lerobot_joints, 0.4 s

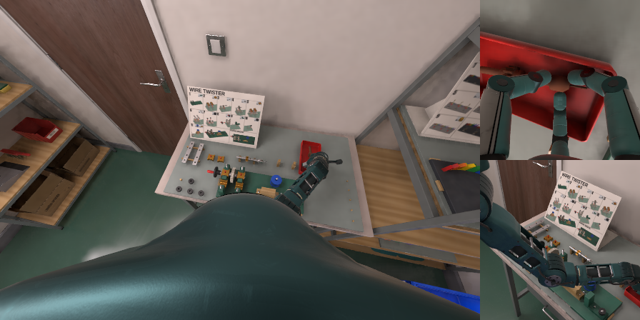R joints 42 27 57 20 -27 156, 532 -371 37, 28 -18 -94, -81 49 -33, 27, tips 0 -22 151, 18 10 151, -20 12 153. Torso joints 746. Base. Camera 97 4 823, 50 3 -87, 7 -100 0
{"j1.pos": 41.7, "j2.pos": 26.9, "j3.pos": 57.5, "j4.pos": 19.7, "j5.pos": -26.6, "j6.pos": 156.3, "grip.pos": 19, "thumb_x.pos": 0.0, "thumb_y.pos": -21.9, "thumb_z.pos": 151.0, "index_x.pos": 18.0, "index_y.pos": 10.4, "index_z.pos": 151.3, "middle_x.pos": -20.3, "middle_y.pos": 11.7, "middle_z.pos": 152.8, "t1.pos": 745.5, "forward.pos": 0.0, "left.pos": 0.0, "turn_left.pos": 0.0}

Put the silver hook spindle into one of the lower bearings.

{"j1.pos": 41.7, "j2.pos": 26.6, "j3.pos": 59.9, "j4.pos": 18.5, "j5.pos": -28.6, "j6.pos": 157.7, "grip.pos": 22, "thumb_x.pos": 0.0, "thumb_y.pos": -24.4, "thumb_z.pos": 152.0, "index_x.pos": 21.0, "index_y.pos": 12.4, "index_z.pos": 152.3, "middle_x.pos": -21.9, "middle_y.pos": 13.1, "middle_z.pos": 152.2, "t1.pos": 745.6, "forward.pos": -0.1, "left.pos": -0.1, "turn_left.pos": 0.0}
